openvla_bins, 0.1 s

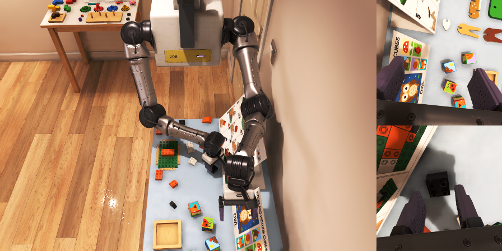R 115 184 1453, 2 64 77, -72 55 -43, 44. L 164 297 1018, 2 96 28, -100 1 2, 94. Base. Camera 1285, -2 -64 -77

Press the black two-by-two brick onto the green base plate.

129 131 131 128 129 128 120 128 128 128 128 128 128 255 128 128 128
